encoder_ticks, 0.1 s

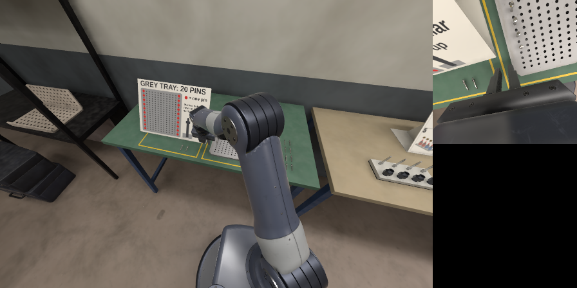R joints -42 46 72 -12 50 48, 507 351 65, 25 1 -97, 1 -100 0, 16. Torso joints 493. Base. Camera 16 174 665, 62 16 -76, 25 -97 0
1574,2577,2872,1910,2622,2594,16,493,0,0,2048

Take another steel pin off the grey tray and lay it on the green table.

1599,2539,2956,1808,2517,2650,16,493,0,0,2048
